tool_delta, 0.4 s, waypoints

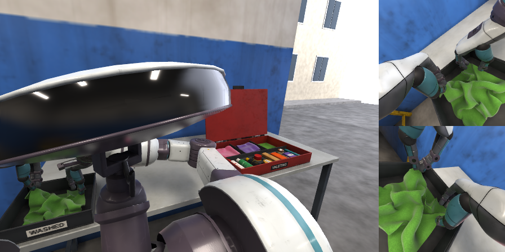R -480 496 688, -2 100 2, -79 -3 61, 38, tips 22 29 153, 30 87 155, 6 87 155. L -603 435 619, 8 100 5, 17 3 -98, 0, tips 22 -48 151, 30 -61 153, 6 -62 154. Base. Camera 1361, 1 28 96, 100 -2 0

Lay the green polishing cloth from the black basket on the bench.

R500499519500500500501t500500500i500500500m500499500 L500500500t501491497i499505498m501503499 B500500500
